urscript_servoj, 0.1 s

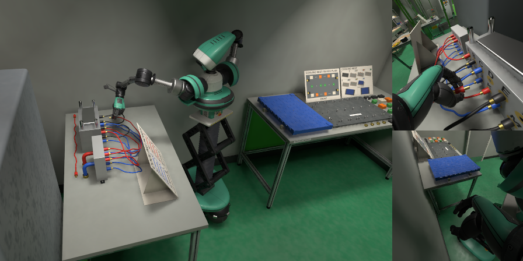R joints -13 139 30 137 -50 101 50, 250 -291 1140, 26 -42 -87, -94 -30 -13, 29, tips 15 25 124, 24 69 125, 6 68 125, -10 40 66, -21 39 59. L joints -48 129 19 87 -86 92 -4, 413 533 998, 12 31 -94, 87 -50 -5, 14, tips 15 -31 124, 24 -59 125, 6 -61 125, -10 -43 56, -22 -42 51. Torso joints 321. Base. Camera -1098 1496 2093, 52 -65 -56, -74 -66 8
servoj([-0.2289, 2.4234, 0.5241, 2.3859, -0.8715, 1.7570, 0.8810]) # right
rq_move(179) # right
set_thumb([0.015, 0.025, 0.124]) # right
set_index([0.024, 0.069, 0.125]) # right
set_middle([0.006, 0.068, 0.125]) # right
set_ring([-0.010, 0.040, 0.066]) # right
set_little([-0.021, 0.039, 0.059]) # right
servoj([-0.8375, 2.2490, 0.3364, 1.5226, -1.5029, 1.6061, -0.0775]) # left
rq_move(219) # left
set_thumb([0.015, -0.031, 0.124]) # left
set_index([0.024, -0.059, 0.125]) # left
set_middle([0.006, -0.061, 0.125]) # left
set_ring([-0.010, -0.043, 0.056]) # left
set_little([-0.022, -0.042, 0.051]) # left
set_torso([0.321])
set_base([0.000, 0.000, 0.0000])

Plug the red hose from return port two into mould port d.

servoj([-0.2301, 2.4243, 0.5244, 2.3849, -0.8715, 1.7569, 0.8807]) # right
set_middle([0.006, 0.069, 0.125]) # right
set_ring([-0.010, 0.041, 0.066]) # right
servoj([-0.8621, 2.2595, 0.3415, 1.4874, -1.4997, 1.5971, -0.0839]) # left
rq_move(255) # left
set_thumb([0.017, -0.044, 0.121]) # left
set_index([0.022, -0.052, 0.123]) # left
set_middle([0.006, -0.056, 0.123]) # left
set_base([0.000, 0.000, 0.0001])
